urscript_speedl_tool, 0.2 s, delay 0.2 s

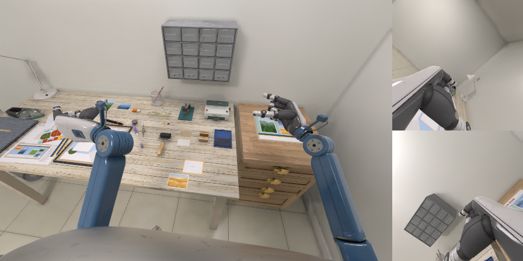R 305 430 609, -85 1 52, 52 -3 85, 97, tips 21 -16 175, 22 144 178, 9 62 106, -14 57 94, -30 55 86. L -451 367 511, -35 8 94, 94 5 34, 97, tips 21 16 175, 22 -144 178, 9 -62 106, -14 -57 94, -30 -55 85. Camera 1497, 0 70 71, 100 0 0

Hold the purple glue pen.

speedl(in_tool([-0.025, -0.049, 0.063, 0.01, -0.26, -0.22]), a=5) # right
rq_move(113) # right
set_thumb([0.001, 0.034, 0.003]) # right
set_index([0.000, -0.034, 0.001]) # right
set_middle([0.000, 0.000, 0.000]) # right
set_ring([0.000, 0.000, 0.000]) # right
set_little([0.000, 0.000, 0.000]) # right
speedl(in_tool([0.033, 0.036, 0.062, -0.13, 0.20, 0.40]), a=5) # left
rq_move(113) # left
set_thumb([0.001, -0.034, 0.003]) # left
set_index([0.000, 0.034, 0.001]) # left
set_middle([0.000, 0.000, 0.000]) # left
set_ring([0.000, 0.000, 0.000]) # left
set_little([0.000, 0.000, 0.000]) # left
